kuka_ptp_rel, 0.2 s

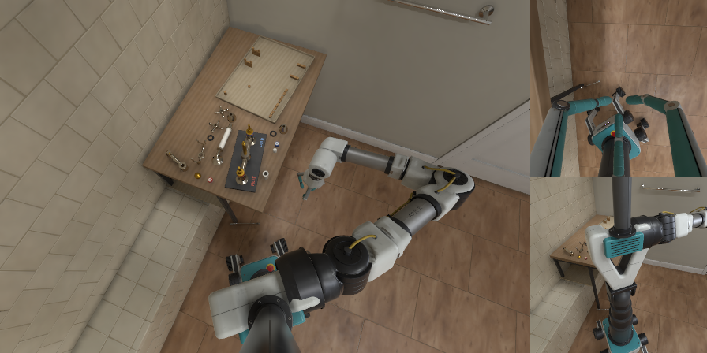R joints 66 79 -85 122 -106 73 22, 352 -298 760, 1 4 -100, -92 -40 -2, 30, tips 0 -21 200, 19 11 200, -19 11 199. Torso joints 315. Base. Camera 83 -27 1814, 34 -10 -93, -30 -95 0

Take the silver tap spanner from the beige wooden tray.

PTP_REL {A1 -1.19, A2 -2.01, A3 -4.29, A4 -4.41, A5 -3.33, A6 -4.42, A7 12.50}
GRIP(30.3)
